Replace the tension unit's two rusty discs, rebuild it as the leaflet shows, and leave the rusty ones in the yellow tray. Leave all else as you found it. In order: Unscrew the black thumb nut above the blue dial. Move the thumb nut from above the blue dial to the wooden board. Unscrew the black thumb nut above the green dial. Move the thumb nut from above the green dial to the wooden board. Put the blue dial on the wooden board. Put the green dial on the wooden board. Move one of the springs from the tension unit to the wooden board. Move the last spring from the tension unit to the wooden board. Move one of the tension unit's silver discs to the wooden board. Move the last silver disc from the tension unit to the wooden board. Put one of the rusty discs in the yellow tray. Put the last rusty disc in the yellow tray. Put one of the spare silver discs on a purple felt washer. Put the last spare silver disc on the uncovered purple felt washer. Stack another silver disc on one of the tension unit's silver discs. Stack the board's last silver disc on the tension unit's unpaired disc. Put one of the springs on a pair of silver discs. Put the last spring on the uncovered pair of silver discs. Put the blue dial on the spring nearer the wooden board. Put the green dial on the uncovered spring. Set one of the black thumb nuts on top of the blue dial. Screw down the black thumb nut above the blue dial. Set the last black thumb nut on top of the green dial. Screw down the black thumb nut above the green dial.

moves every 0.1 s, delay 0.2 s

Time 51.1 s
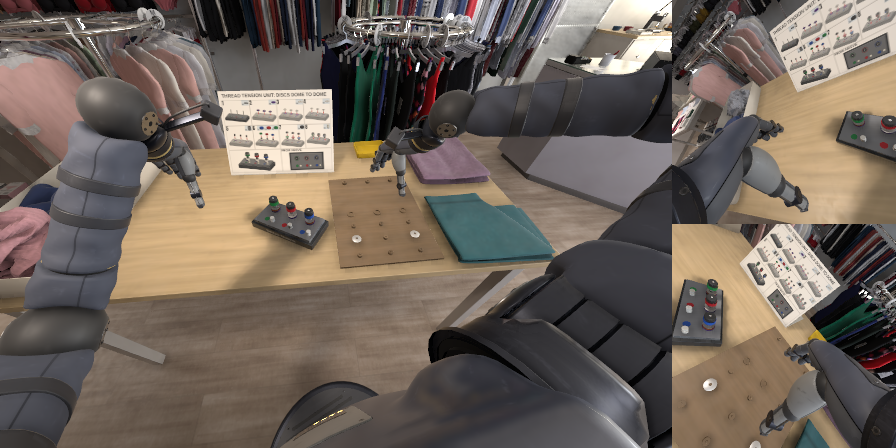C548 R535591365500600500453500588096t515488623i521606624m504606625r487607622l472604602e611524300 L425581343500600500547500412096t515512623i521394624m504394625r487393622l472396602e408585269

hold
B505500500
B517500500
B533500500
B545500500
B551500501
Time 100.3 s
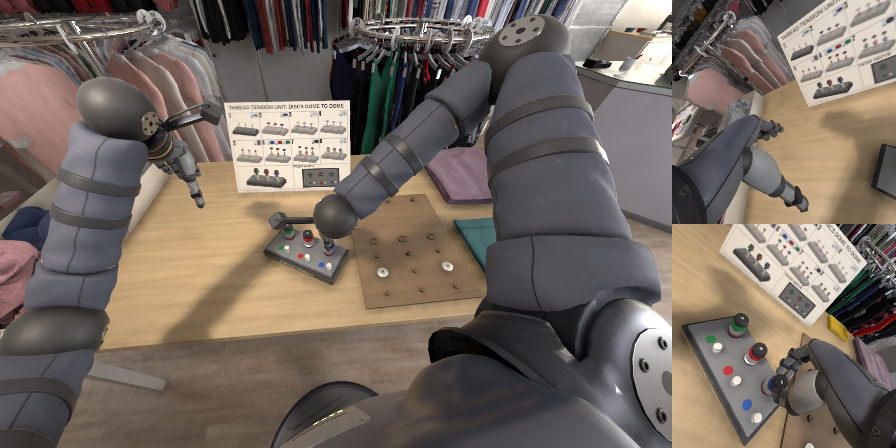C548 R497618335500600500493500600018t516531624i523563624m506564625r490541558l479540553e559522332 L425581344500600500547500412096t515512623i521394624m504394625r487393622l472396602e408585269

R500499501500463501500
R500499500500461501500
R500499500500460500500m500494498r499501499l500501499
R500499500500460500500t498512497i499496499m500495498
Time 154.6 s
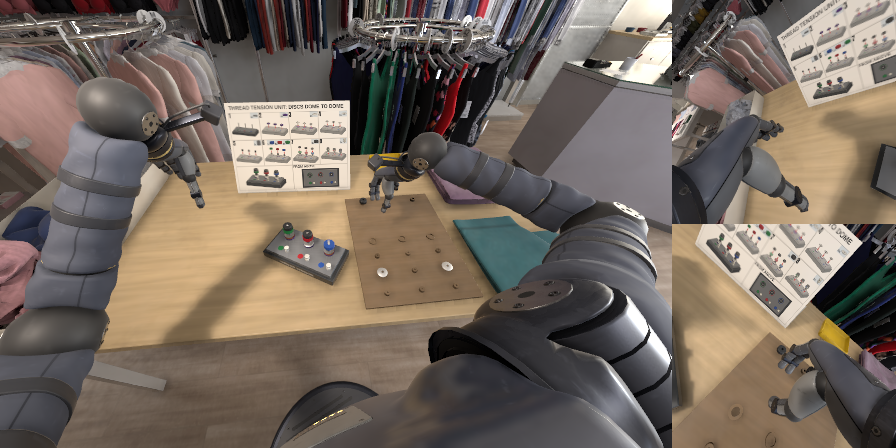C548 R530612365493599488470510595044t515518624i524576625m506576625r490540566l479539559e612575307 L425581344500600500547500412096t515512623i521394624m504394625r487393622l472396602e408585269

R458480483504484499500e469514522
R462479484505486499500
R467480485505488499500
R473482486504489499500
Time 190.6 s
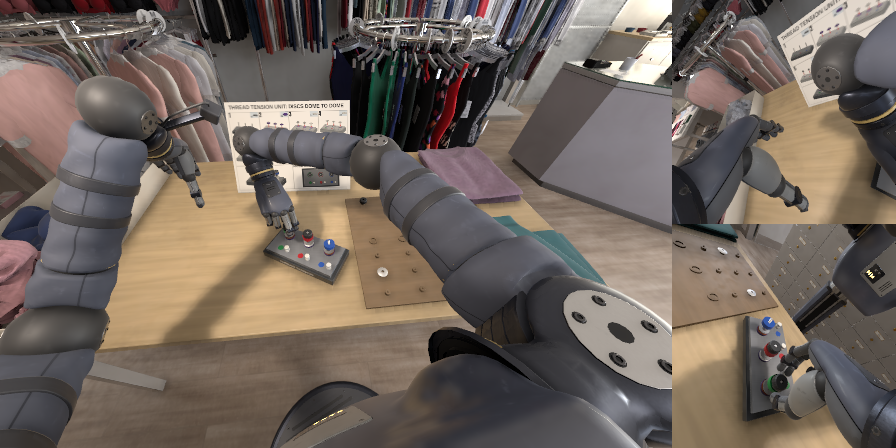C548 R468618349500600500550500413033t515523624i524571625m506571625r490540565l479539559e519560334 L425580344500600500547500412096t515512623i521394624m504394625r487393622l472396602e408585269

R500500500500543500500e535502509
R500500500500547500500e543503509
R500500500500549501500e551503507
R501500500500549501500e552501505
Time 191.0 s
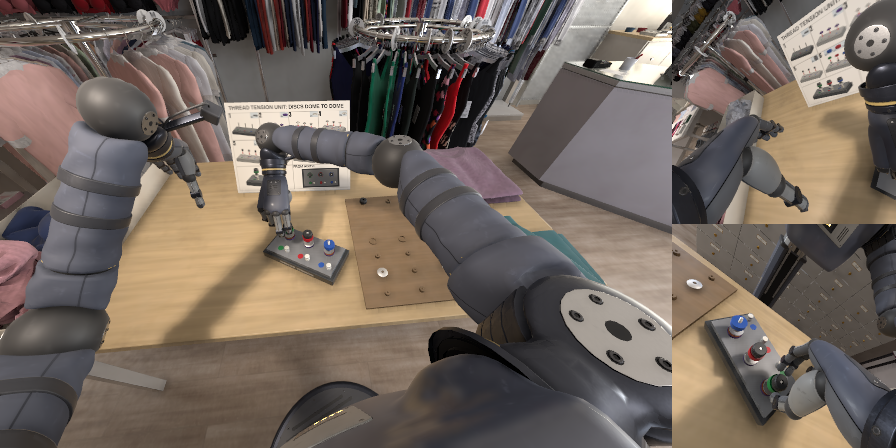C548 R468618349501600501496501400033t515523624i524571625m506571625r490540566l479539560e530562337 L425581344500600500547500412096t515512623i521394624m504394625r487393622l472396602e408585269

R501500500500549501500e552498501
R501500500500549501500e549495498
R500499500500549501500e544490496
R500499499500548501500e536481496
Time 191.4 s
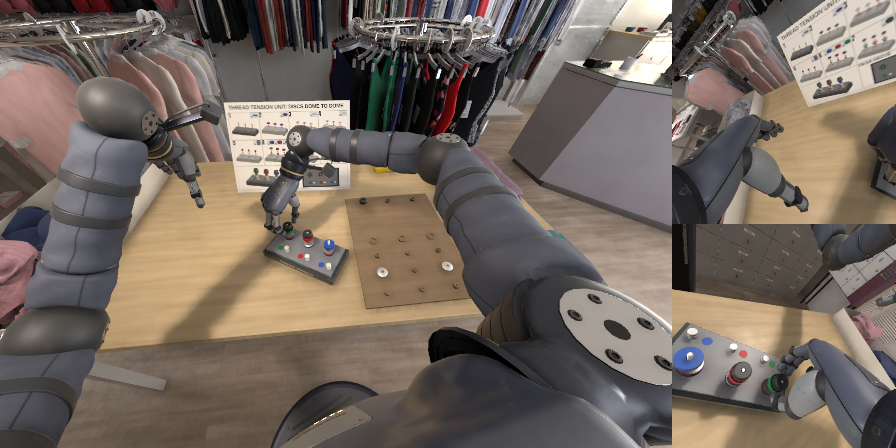C548 R468619349501600500429501430033t515523624i524571625m506571625r490540566l479539560e551562339 L425581344500600500547500412096t515512623i521394624m504394625r487393622l472396602e408586269

R500499499500543501500e524477496
R500499499500536501500e516478496
R500500499500532501500e507480497
R500500500500531500500e503486498
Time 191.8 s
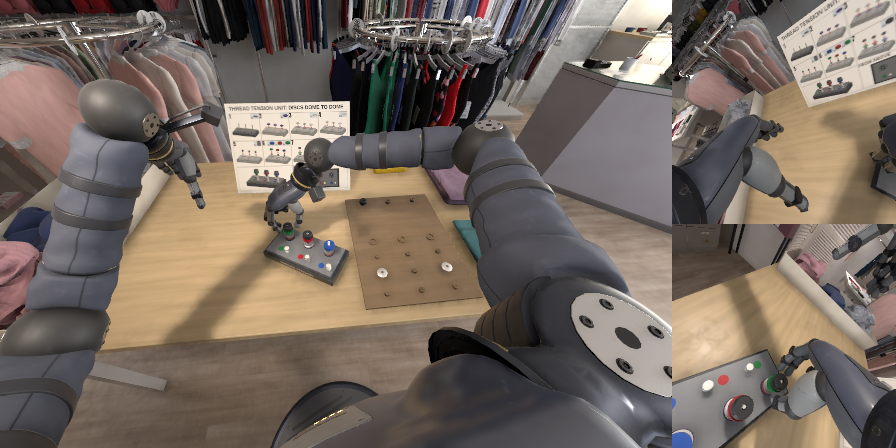C548 R468619349501600500400501491033t515523624i524571625m506571625r490540566l479539560e566556338 L425581344500600500547500412096t515512623i521394624m504394625r487393622l472396602e408586269

R499499500500531500500e502501500
R500500499500532500500e501517501
R500500500500537500500e496528502 Le500502500
R500500501500544500500e485525504 Le501501500
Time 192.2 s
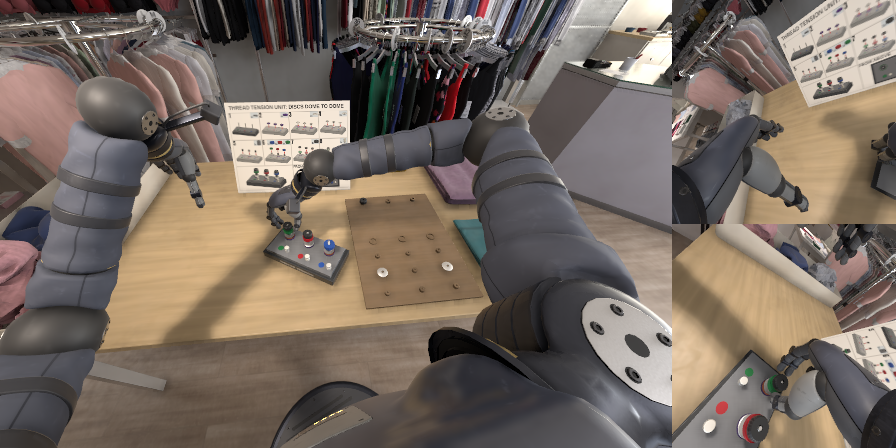C548 R468618349500600499407500537033t515523624i524571625m506571625r490540566l479539560e569550337 L425581344500600500547500412096t515512623i521394624m504394625r487393622l472396602e408585269

R499499501501546500500e474512505
R499500500501544500500e467505505
R499500500500536499500
R499500501500527499500
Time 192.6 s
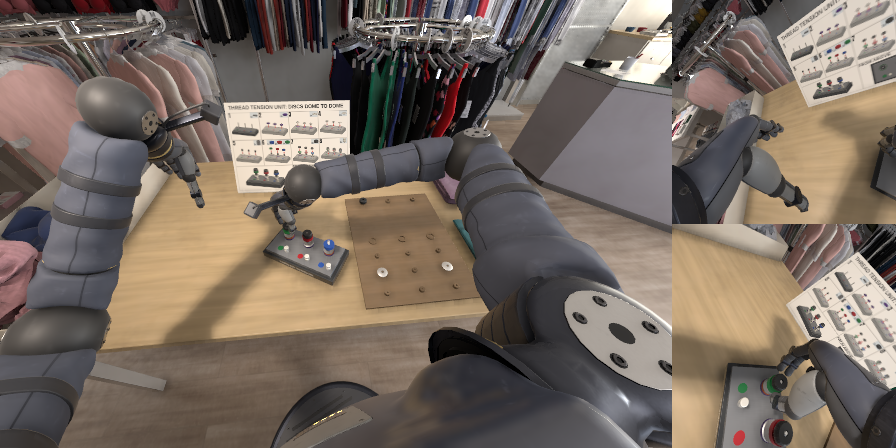C548 R468618349499600500448500586033t515523624i524571625m506571625r490540566l479539560e563559338 L425581344500600500547500412096t515512623i521394624m504394625r487393622l472396602e408585269

R500500500500516499500
R500500500500506499500
hold
Ri500501500
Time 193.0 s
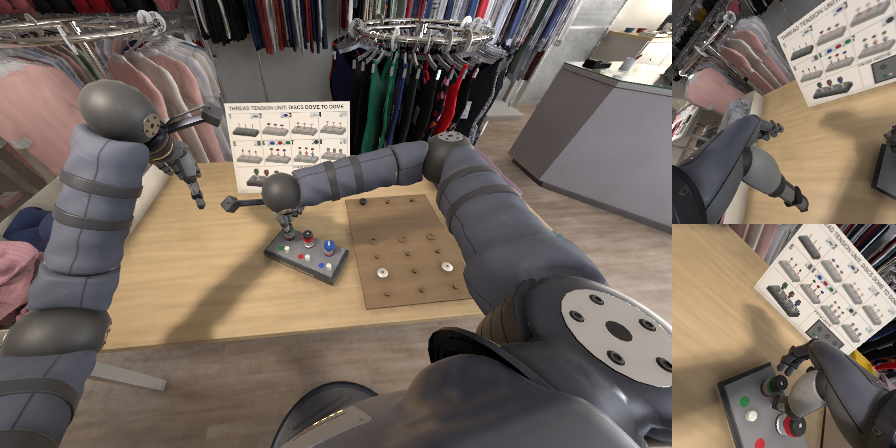C548 R468618349500600500480500598033t515523624i524571625m506571625r490540566l479539560e553561339 L425581344500600500547500412096t515512623i521394624m504394625r487393622l472396602e408586269

Rt500504500i500497500m500496500
hold
Ri500496500
Rt500502500i499500500
Rt500507499i499497500m500497499r500500498l500500498
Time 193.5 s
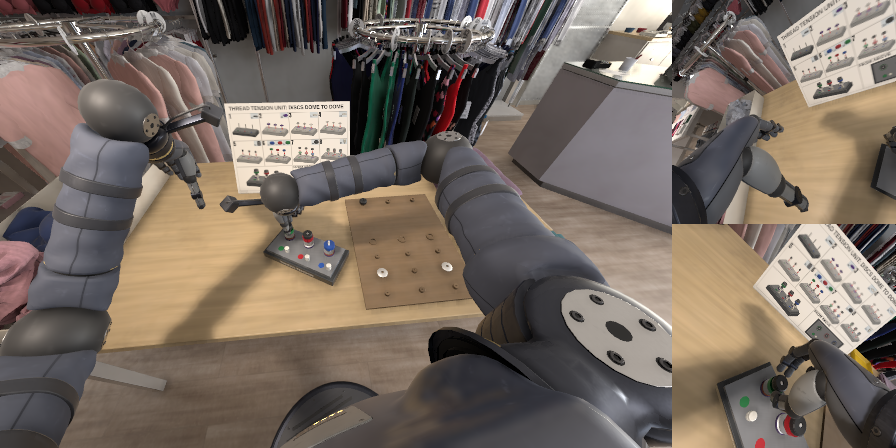C548 R468618350500600500481500598028t515526624i524569625m506568625r490540566l479539560e552561339 L425581344500600500547500412096t515512623i521394624m504394625r487393622l472396602e408586269

Rt501514497i499495499m500494498r500500497l501500497
Rt501511497r500500497
Rt501513496i500496499m500496499r500500497l501501497
Rt501513496m500495498r500500497
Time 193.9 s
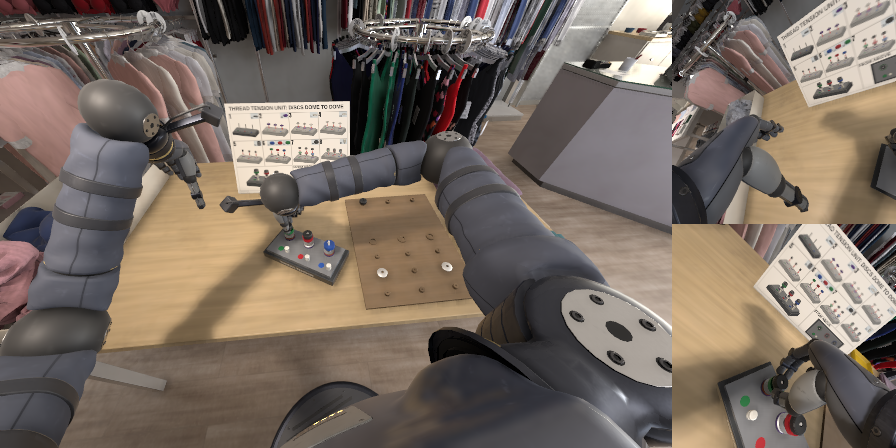C548 R468619349500600500480500598019t515530624i523564624m506564624r490540563l479539557e552561340 L425581344500600500547500412096t515512623i521394624m504394625r487393622l472396602e408586269

Rt501514496i500495499m500493498l500500498
Rr500501497l500500498
R500499501t501515496l500500498
R500498501500496500500r500501497l500501498
R500499501500490500500l500501498
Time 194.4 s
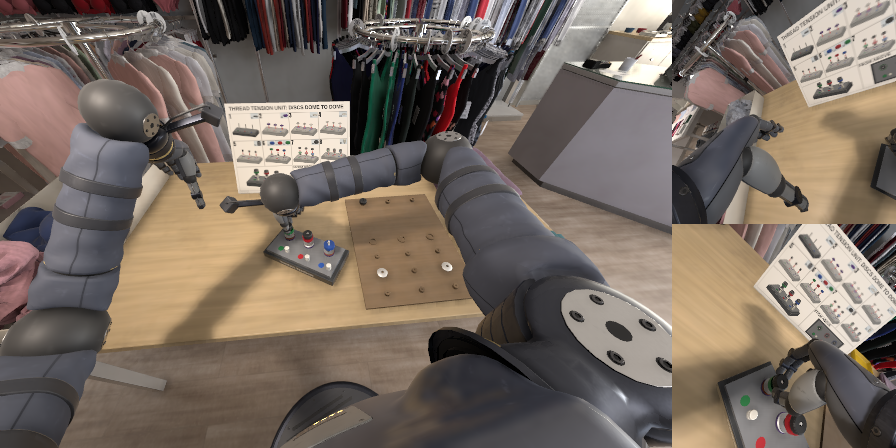C548 R468619349500600500480500598018t515530624i523563624m507563624r490541560l479540554e552561340 L425581344500600500547500412096t515512623i521394624m504394625r487393622l472396602e408586269

R500499501500481500500r500501498
R500499501500471501500e526494498
R500500501500465501500r500501499l500501499 Le498500500
R500500501500461500500
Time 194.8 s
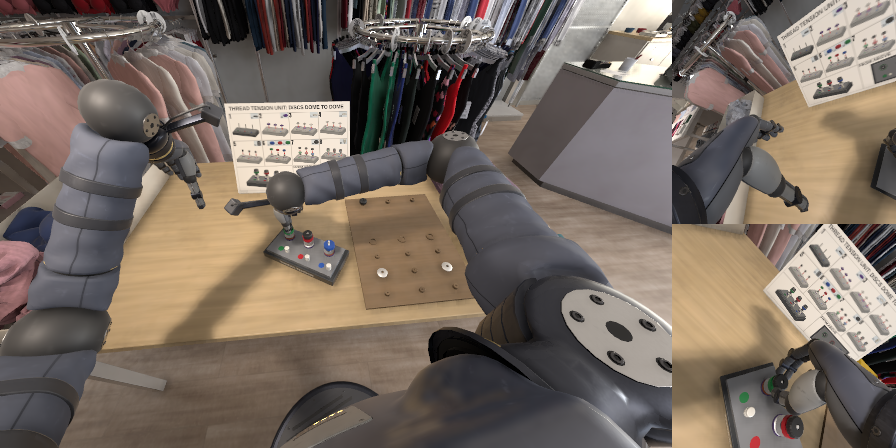C548 R468618349501600499465501594018t516530624i523563624m507563624r490542557l479541552e556561339 L425581344500600500547500412096t515512623i521394624m504394625r487393622l472396602e408586269

R500500501500460500500
R500500501500459501500
R500500501500460501500
R500500501500463501500
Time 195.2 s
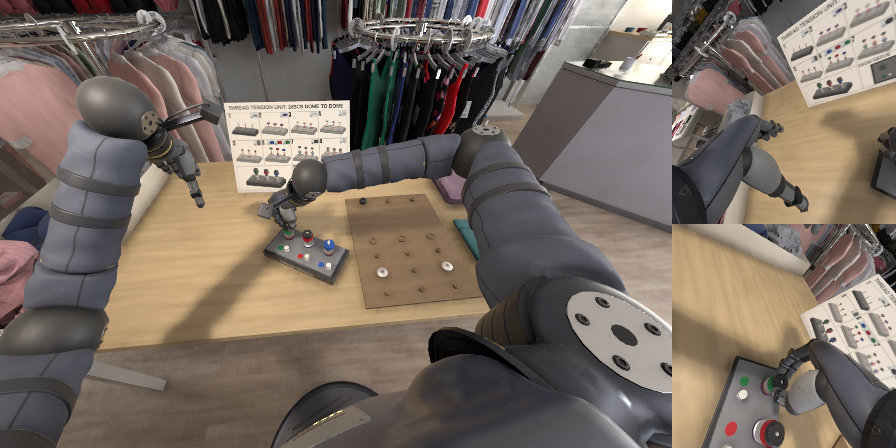C548 R468618349501600500420501560017t516531624i523563624m507563624r490542556l478542551e567557338 L425580344500600500547500412096t515512623i521394624m504394625r487393622l472396602e408585269

R499500501500464501500
R499500501500464501500
R500500501499463501500
R499500501499461500500t499514496
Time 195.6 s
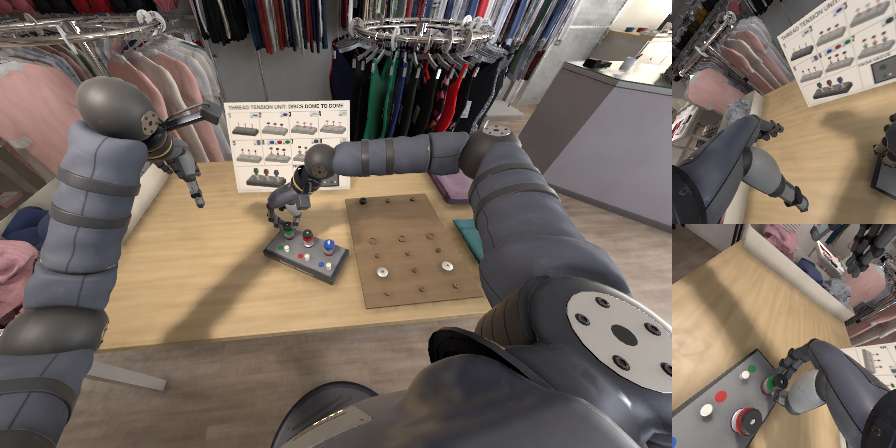C548 R468618349501600500400501507017t517531624i524563624m507563624r490542556l478542551e569558337 L425580344500600500547500412096t515512623i521394624m504394625r487393622l472396602e408585269

R499500500500460500500
R499500500500459501500e468507504
R499500500500459500500e463503503
R499500500500459500500t498512496e460502502
